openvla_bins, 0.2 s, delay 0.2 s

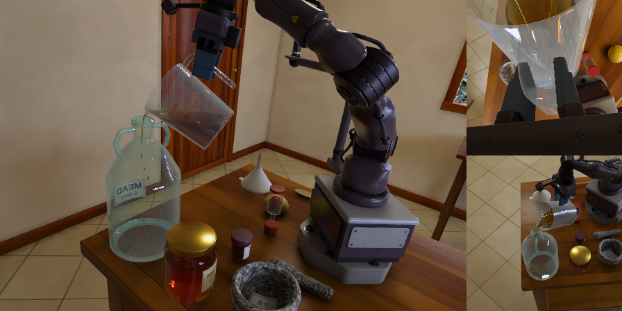R -56 -166 609, -27 87 41, 17 -38 91, 22. Camera 532, 9 -92 -39

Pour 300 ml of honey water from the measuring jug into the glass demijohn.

127 126 128 127 126 123 0
